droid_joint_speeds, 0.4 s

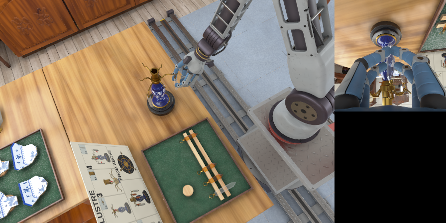R joints 73 28 137 93 33 119, 494 -379 157, 59 -9 -80, 18 98 3, 0, tips 18 -5 147, 18 8 147, -18 15 147, -18 -14 147. Torso joints 494. Base. Camera 755 135 1037, -15 -42 -89, -87 48 -8

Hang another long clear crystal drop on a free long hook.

[0.00, 0.00, 0.00, -0.01, 0.00, 0.01, 0.95, 0.000, -0.033, 0.003, 0.000, 0.032, 0.003, 0.000, 0.020, 0.003, 0.000, -0.023, 0.004, 0.000, 0.000, 0.000, 0.000]
